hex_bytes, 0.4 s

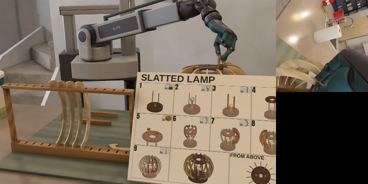R 301 230 1119, -28 87 -40, 78 -4 -62, 0, tips 16 41 122, 23 56 121, 6 56 122, -8 29 63, -17 31 56. Base. Camera 1412, -1 30 95, 100 3 0

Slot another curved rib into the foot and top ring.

7D27F683F800800800FFF800800800800800800800800800800800800800800800800800800
